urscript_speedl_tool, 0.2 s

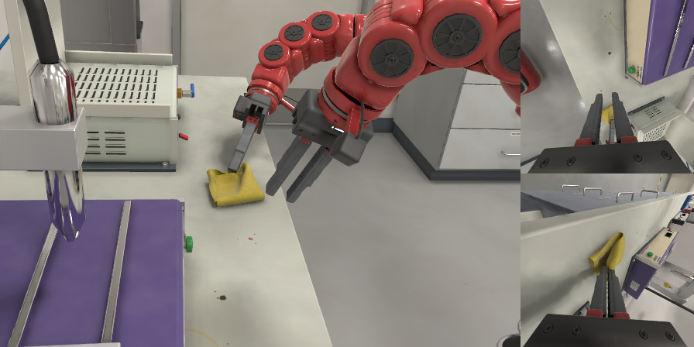R -11 453 821, -29 58 -76, 6 -78 -62, 2. L 56 335 560, -35 90 26, -93 -35 -7, 17. Camera 483, 4 49 87, 100 -8 0

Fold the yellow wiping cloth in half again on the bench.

speedl(in_tool([-0.019, -0.006, 0.000, 0.00, 0.00, 0.00]), a=5) # right
rq_move(254) # right
speedl(in_tool([0.000, 0.000, 0.000, 0.00, 0.00, 0.00]), a=5) # left
rq_move(201) # left
